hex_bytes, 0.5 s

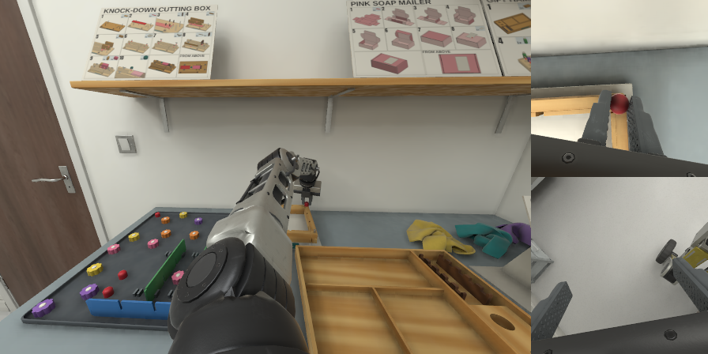R 279 194 -338, -26 88 -39, -84 0 55, 110. L 192 363 746, 13 91 39, 94 1 -33, 19. Base. Head 80 18. Camera 446, 0 31 95, 100 0 0

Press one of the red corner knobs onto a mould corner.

80080080080080080000080A7FF8047FB7F4800AFB800800800800800
